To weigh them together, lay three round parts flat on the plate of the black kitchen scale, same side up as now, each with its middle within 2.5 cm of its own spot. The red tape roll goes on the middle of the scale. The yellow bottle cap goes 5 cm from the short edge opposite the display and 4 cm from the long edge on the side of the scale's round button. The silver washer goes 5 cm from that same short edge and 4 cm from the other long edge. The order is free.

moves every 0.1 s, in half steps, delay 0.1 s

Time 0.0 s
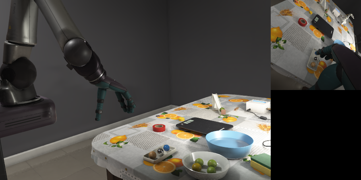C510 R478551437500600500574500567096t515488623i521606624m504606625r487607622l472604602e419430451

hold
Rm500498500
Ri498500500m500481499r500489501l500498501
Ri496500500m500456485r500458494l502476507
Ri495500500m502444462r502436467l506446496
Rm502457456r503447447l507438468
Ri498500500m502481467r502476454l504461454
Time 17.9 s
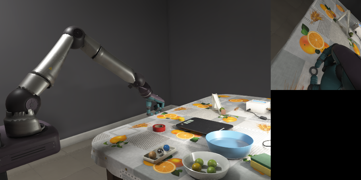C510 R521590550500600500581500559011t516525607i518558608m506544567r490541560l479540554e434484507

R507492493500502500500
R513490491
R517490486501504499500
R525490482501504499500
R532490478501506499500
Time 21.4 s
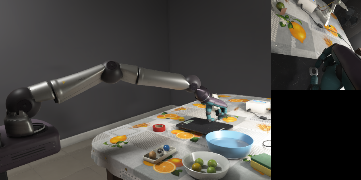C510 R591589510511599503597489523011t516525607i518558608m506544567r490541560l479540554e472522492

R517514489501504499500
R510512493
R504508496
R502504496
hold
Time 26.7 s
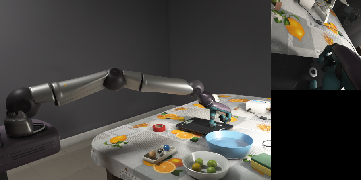C510 R594594509512599503597488521028t515515607i517572607m506544573r490541562l478540557e475529489

Rt501498499m500500501r500500502
Rt502499499l500499501
hold
Rr500499501
Rt501499499l501500501
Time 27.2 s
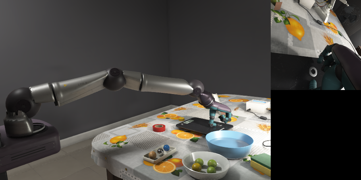C510 R594594509512599503597488521028t516515607i517572607m506543574r490541565l478539559e475529489

R497496500t501500499r500499501
R497490500l501500500
R496480501500498500500
R494468500t500501499
R490460501499496501500t500504499
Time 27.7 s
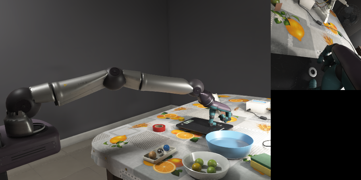C510 R594593509511599503597488521027t517516607i517572607m506543574r490540566l479539560e475529490

R484454504499494501500t500505499
R477454508497494503500t500504500
R473456512499494501500
R470462515499494501500
R470468515499496501500t500501500
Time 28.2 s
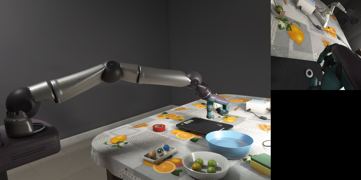C510 R590584511510599503596489525022t517521606i517572607m506543574r490540566l479539560e472520492

R474478513499496501500
R478486512
hold
R491494503
hold
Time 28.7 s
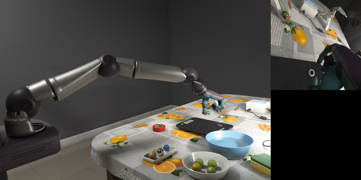C510 R586581513510600502596490527021t517522606i517572607m506543574r490540566l479539560e469516495

hold
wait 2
Rt501498503i500503505m500500503
Rt501491512i501512514m499504520
Rt501479517i501525517m498525542
Rt500471514i506526512m499549546
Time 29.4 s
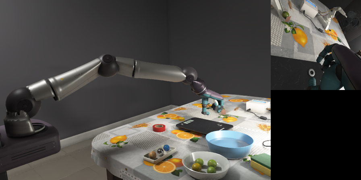C510 R586581513510600502596490527030t518517614i517580618m506544586r490540566l479539560e469515495

Rt500475505i505519503m500558530
Rt499486500i506508499m502540510
Rt498494498i503503499m502520500
hold
Rt498502501i501501500m501500500
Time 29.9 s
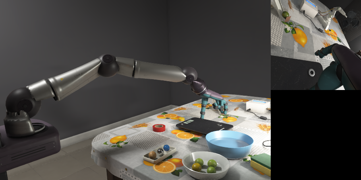C510 R586581513510600502596490527096t516489623i523602625m506605625r490540566l479539560e469515495

R496498504t499502501m500498500
R491498508500498503500t499505501i500497500m500495500
R484496518500496503500t500508502i500499500m500499500
R475494526500494503500t500505501i500499500m500497500
R465494536499494501500t500503501i500499500
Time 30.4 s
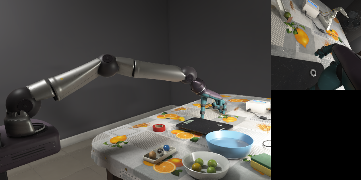C510 R585581515508600502596491528092t515495625i524601625m507602625r490540566l479539560e469515495

R459494544499492501500t500505501i500497501m500496500r500500498l500500498
R453494552498490504500t500503499i500495500m500495500r500500501l500499500
R448494559498490504500t500501499m500495500r500500501l500500501e472476526
R444494563498488504500t500500499m500495500r500500501l500500501
R440498567498488504500t500503499i500497499m500495500
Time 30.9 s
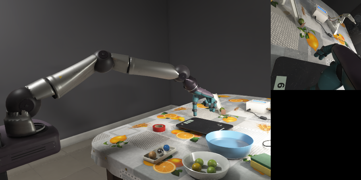C510 R577580525506600502594494534082t515499624i524596626m507596625r490540566l479539560e463511501

R440502567498488504500t500505500i500496500m500495500
R438504569498488507500t500505500i500492500m500495500
R438510566498488507500t500506500m500495500
R440512564500488506500m500495500
R447518558498488504500t500505500i500495500m500495500
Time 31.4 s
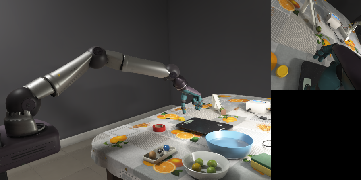C510 R565581538502600501591497542068t515505624i524588625m507588625r490540566l479539560e456507507

R453524552498490504500t500505500i500495500m500495500
R462530541498492504500t500505500m500495500
R471534530500492503500t500505500i500495500m500495500
R481530521500494503500t500501500i500499500m500499500e503510503
R490524510t500506500i500497500m500497500r500500498l500500499
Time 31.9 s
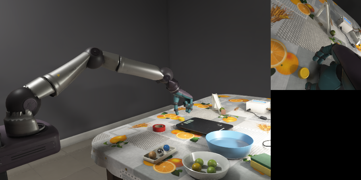C510 R556587548500600500588500548053t515512624i524581626m506581625r490540566l479539560e452507512

R496516504t500501500i500499500m500499500r500501500l501500500
Rt500505500i500497500m500497500r500500499l500500499
Rt500499500i500499500m500499500r500500501l500500501
hold
Rm500501500
hold
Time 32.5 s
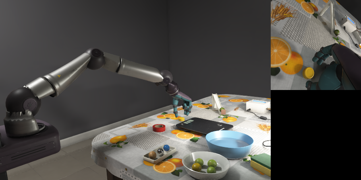C510 R556589549499600500587501549050t515514624i524579626m506579625r490540566l478539560e453508512

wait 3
R500498497
hold
hold
R499500499
R497502497
R497504497
R497506497
R497508497
R497512497500500497500
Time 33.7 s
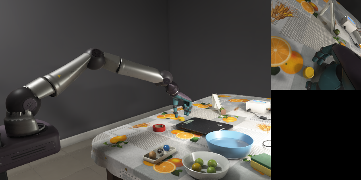C510 R556590549499600500587501549050t515514624i524579626m506580625r490540566l478539560e453508512

R497512500
R497514500
R497514500501500499500
R497514497
R497510497
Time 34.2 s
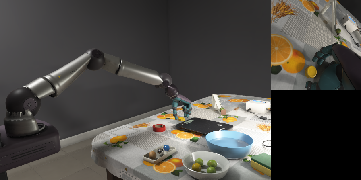C510 R555593549500600500587500549050t515514624i524579626m506580625r490540566l478539560e453509512

R497508497
hold
hold
hold
R499500499t500504500i500496500m500497500
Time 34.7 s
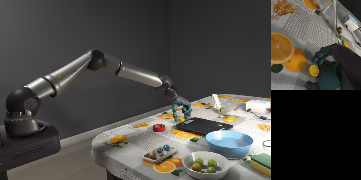C510 R555595549501600500587499549050t515514624i524579626m506580625r490540566l478539560e453509512

Rt500505500i500495500m500495500
Rt500505500i500495500
Rt500504500i500494500m500495500
Rt500504500i500494500m500495500
Rt500504500i500494500m500495500
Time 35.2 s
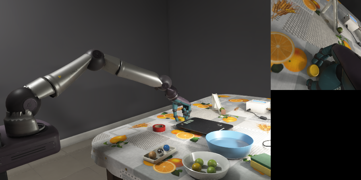C510 R555595549501600500587499549039t515519624i524572626m506574625r490540566l478539560e453509512

Rt500504500i500494500m500495500
Rt500504500i500494500m500495500
Rt500504500i500494500m500495500
Rt500505500i500494500m500495500
Rt500500499i500499500m500495500
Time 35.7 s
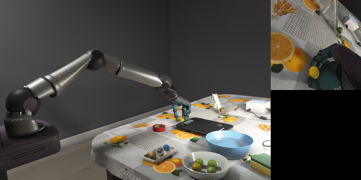C510 R555595549501600500587499549027t515523625i524564626m506566625r490540566l478539560e453509512

Rt500503499i499497499m500499499
Rt500508498i499496498m500498498r500500498l501500498
Rt501511499i499495499m500499499r500500497
Rt501510499l501500497
Rt501508499m500498500r500500497l501500497
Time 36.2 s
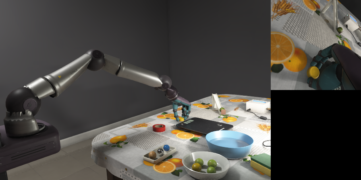C510 R555595549501600500587499549026t515524624i524563626m506565625r490540564l479539558e453510512

Ri499495498m500497499r500500497
Rl500500498
Rr500500497l500500498
hold
Rr500501498l500501498
hold
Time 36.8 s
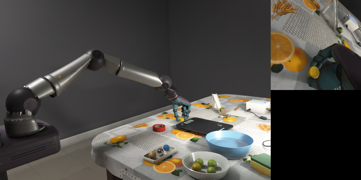C510 R555595549501600500587499549025t515524625i524563625m507565625r490540559l479540553e453509512

hold
R500496497r500501499l500501499
R499492496
R499482496
R500474494501502499500
R502466490501504499500
R506462483500506500500
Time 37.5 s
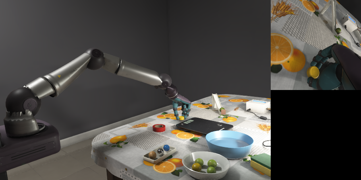C510 R555592548501600501588499548025t515524625i524563625m507565625r490541558l478541552e452508512

R511458473500506500500
R514458465500506500500
R517462454500508500500
R522468444500508500500
R525470436500508500500e514482474
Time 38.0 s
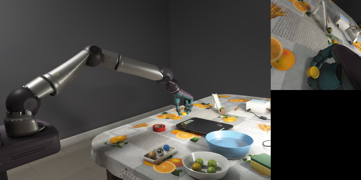C510 R558584541501600501590499544025t515524625i524563625m507565625r490541558l478541552e452504510

R527472429500508500500e517482471
R527478423500510500500e518484469
R530484420500510500500e519490471
R531488422500510500500e522496471
R531492422499510499500e524500473
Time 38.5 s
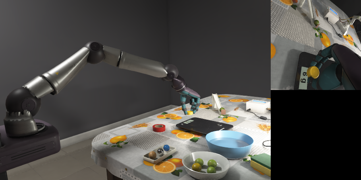C510 R563580528501600501592499538025t515524625i524563625m507565625r490541558l478541552e454501505

R531496422499510499500
R531500422500510500500
R530502423500510500500
R529504426500508500500
R527508429500508500500
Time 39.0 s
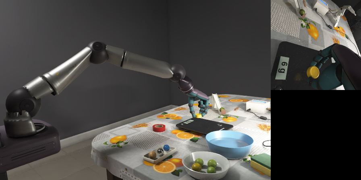C510 R569580513501600500595499532025t515524625i524563625m507565625r490541558l478541552e459501499

R526510432500508500500
R523514437500508500500
R523516443500508500500
R520520451500508500500
R517522457
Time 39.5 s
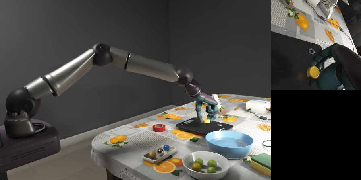C510 R575583500501600500596499527025t515524625i524563625m507565625r490541558l478541552e464504494

R512522466501506499500e518512484
R509522475e515512486
R505518487e509510492
R502514493499502499500e506510497
R500506497t502508498i500496499r499501499
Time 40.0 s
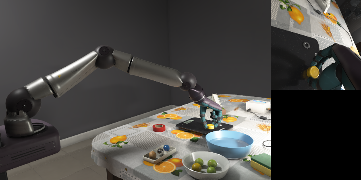C510 R577588494501600501597499524025t515524625i524563625m507565625r490541558l478541552e467507491

R499502499
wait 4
R497498500
hold
hold
hold
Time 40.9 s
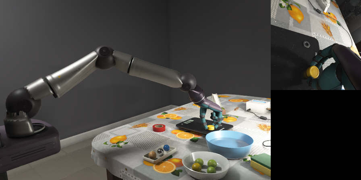C510 R577588494502600500597498523025t516524624i524564626m507565625r490542557l478541552e467507491

R497500500
R499502499
R499504499
hold
R497502500
R497502500
hold
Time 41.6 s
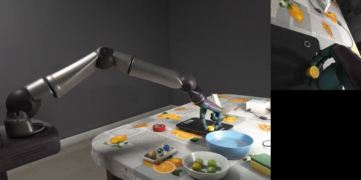C510 R577589494502600500597498523025t516524624i524564626m507565625r490542557l478541552e467507491

R497502500
R499504499
R499504499
R499504499
R499502499
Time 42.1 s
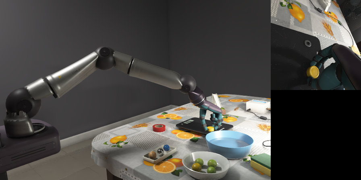C510 R577590494502600500597498523025t516524624i524564626m507565625r490542557l478541552e467507491

R499502499
R499502499
Rt500507499m499496499
R499498499
hold
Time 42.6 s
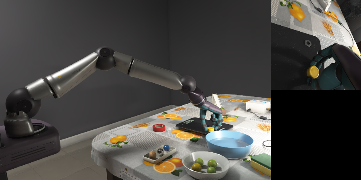C510 R577590494502600500597498523025t516524624i524564626m506565625r490542557l478541552e468508491

hold
hold
hold
hold
Rt500505499i499497499m500498499
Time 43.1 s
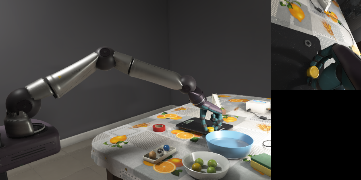C510 R577590494502600500597499523025t516524624i524563626m506565625r490542557l478541552e468508491

Rt500501500i500499500m500499500
Rt500498500i500502500m500502500
Rt500496500i500504500m500504500
Rt500495500i500509500m500507500r500499501l500500501
Rt500495500r500500502l500500503
